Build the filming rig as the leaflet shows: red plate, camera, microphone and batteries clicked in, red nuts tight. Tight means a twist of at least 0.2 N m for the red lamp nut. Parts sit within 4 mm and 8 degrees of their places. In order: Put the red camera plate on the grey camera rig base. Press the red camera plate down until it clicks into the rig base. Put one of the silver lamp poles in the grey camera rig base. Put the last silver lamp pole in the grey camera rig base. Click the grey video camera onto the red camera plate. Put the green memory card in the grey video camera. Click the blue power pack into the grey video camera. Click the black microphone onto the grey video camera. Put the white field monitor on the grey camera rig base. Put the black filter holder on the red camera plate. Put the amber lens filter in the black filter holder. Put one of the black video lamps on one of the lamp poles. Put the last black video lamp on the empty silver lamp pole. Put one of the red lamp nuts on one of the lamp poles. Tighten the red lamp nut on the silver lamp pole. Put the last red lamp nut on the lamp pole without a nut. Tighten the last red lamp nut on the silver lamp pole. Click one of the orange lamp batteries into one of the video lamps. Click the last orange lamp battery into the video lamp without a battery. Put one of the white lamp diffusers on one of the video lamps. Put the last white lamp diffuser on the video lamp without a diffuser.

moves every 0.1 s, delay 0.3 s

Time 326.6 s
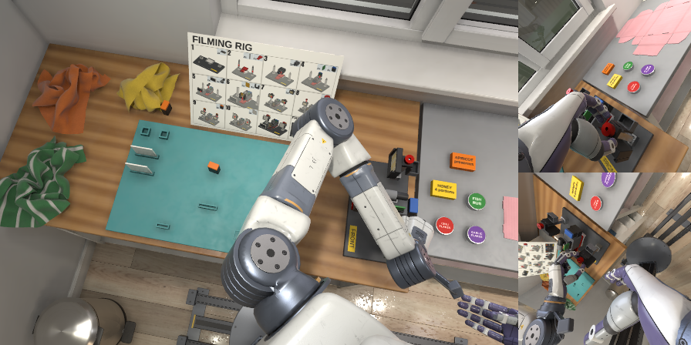C572 R616719249405496532504597524096t515488623i521606624m504606625r487607622l472604602e650683146 L593747287501600499451500413036t515479624i524427626m506428625r490459566l478460558e534687333

L501499500501484501500
hold
hold
hold
hold
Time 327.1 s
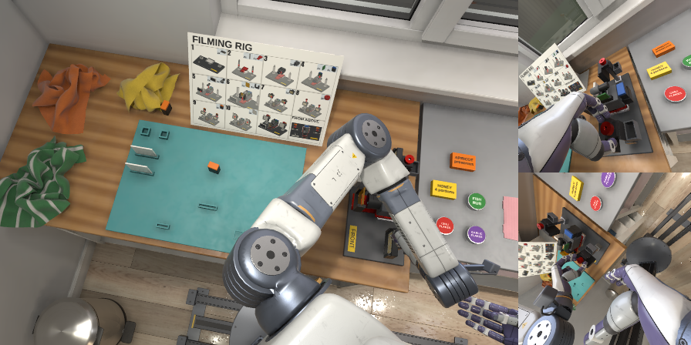C572 R616719249405496532504597524096t515488623i521606624m504606625r487607622l472604602e650683146 L593747287500600500516500401036t515479624i524427626m506428625r490459566l479461560e550683326

hold
hold
L500501500
hold
hold
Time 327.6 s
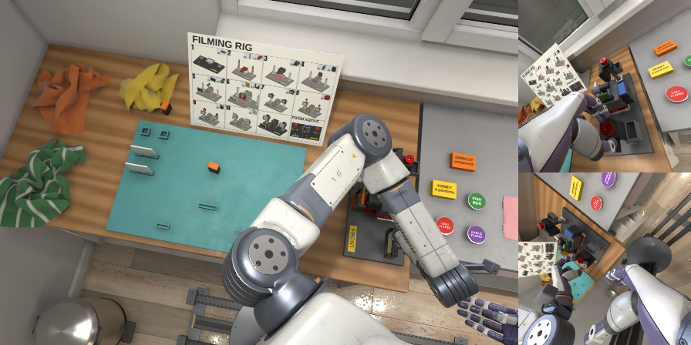C572 R616719249405496532504597524096t515488623i521606624m504606625r487607622l472604602e650683146 L593747287500600500517500401036t515479624i524427626m506428625r490459566l479461560e550683326

hold
hold
Lt500495500i500506500m500505500
L499500500500501500500
L499500500500502500500i500507500m500505500
L499500500500503500500t500496500i500507500m500505500
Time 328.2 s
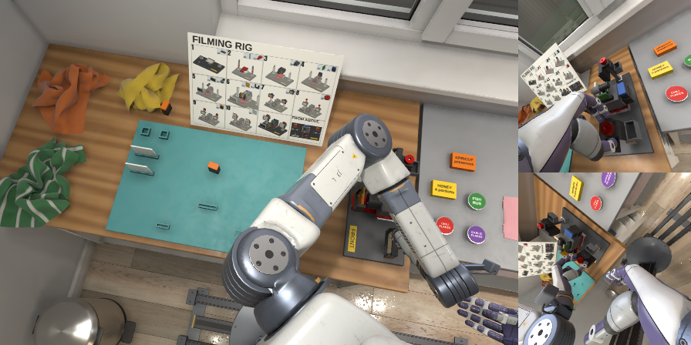C572 R616719249405496532504597524096t515488623i521606624m504606625r487607622l472604602e650683146 L593747287499600500516500401036t515479624i524427626m506428625r490459566l479461560e550683326

L500500500500505500500i500507500m500505500
L500500500500510500500t500496500i500507499m500505500
L500500501500520500500t500499500i499503499m500505500
L500500501500531499500t500501500i499501499m500505500e494478514
L500500501499543500500t500493498i499505499m500502499r500500499l500500499
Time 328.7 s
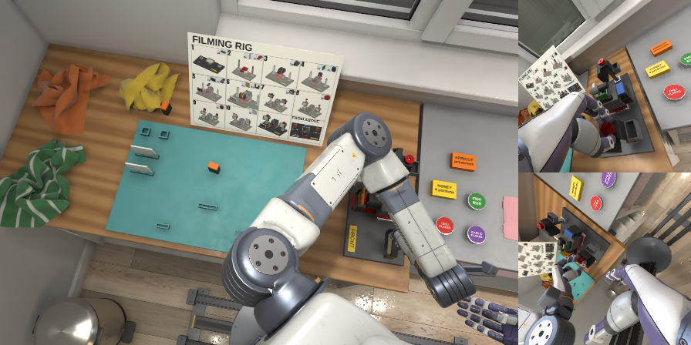C572 R616719249405496532504597524096t515488623i521606624m504606625r487607622l472604602e650683146 L593747286499600500509500400020t515473624i524439626m506437625r490459566l479461560e550682326

L500500500499553500500t500484496i499508498m500504498r500500497l500500497e483464523
L500500500500558500500t500482495i499509497m500504497l501500497e477459526
L499499499500560500500t501482495i498509497m500506497r500500497
L499499499499560500500t501481494i498510496m500507496r500500497l501499497
L499499500499561500500t502481494i498511497m500508497e451478524
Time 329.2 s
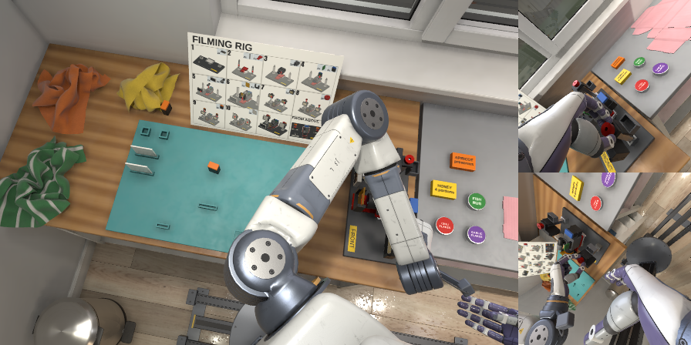C572 R616719249405496532504597524096t515488623i521606624m504606625r487607622l472604602e650683146 L593747287500600500449500414017t515472624i524440626m506439625r490459564l479461558e546672333

L499499500499561500500r500500497l500500498e448485522
L499499501499560500500r500500497l500500498e463480514
L500500500499561499500
L501500500499557499500i498511496r500499497l500499498e520448492
L502499501499538499500
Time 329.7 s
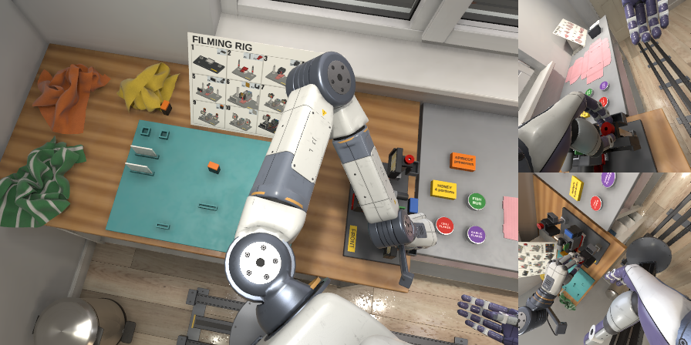C572 R616719249405496532504597524096t515488623i521606624m504606625r487607622l472604602e650683146 L592747286499600501400499496017t515471624i524440626m506439625r490460560l479461554e528658344

L503499501499516500500
Lr499499499l500499499
hold
hold
Lr500498499
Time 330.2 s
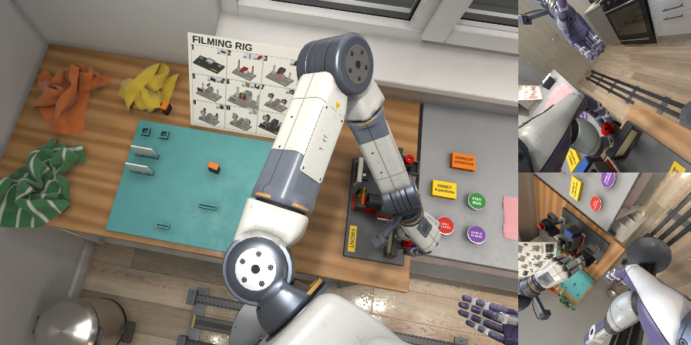C572 R616719249405496532504597524096t515488623i521606624m504606625r487607622l472604602e650683146 L593747286500600500418500557016t515471624i525440626m506439625r490459557l479459552e531641342

hold
L500498500
hold
hold
hold
